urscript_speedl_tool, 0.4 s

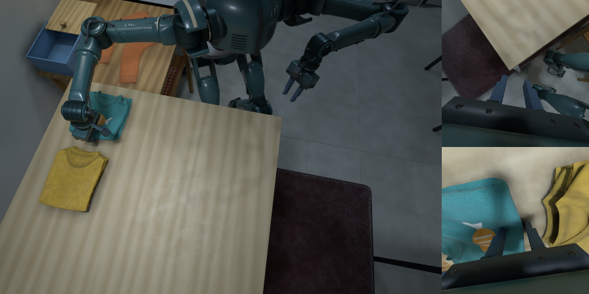R -468 862 351, -20 98 4, -19 0 -98, 41. L 301 779 495, -22 92 -33, -52 17 84, 34. Base. Camera 884, 4 94 33, 100 -4 0

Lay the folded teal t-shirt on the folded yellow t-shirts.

speedl(in_tool([0.003, 0.000, 0.011, 0.00, 0.00, 0.00]), a=5) # right
rq_move(159) # right
speedl(in_tool([0.000, 0.000, 0.000, 0.00, 0.00, 0.00]), a=5) # left
rq_move(175) # left
set_base([0.000, 0.000, 0.000])
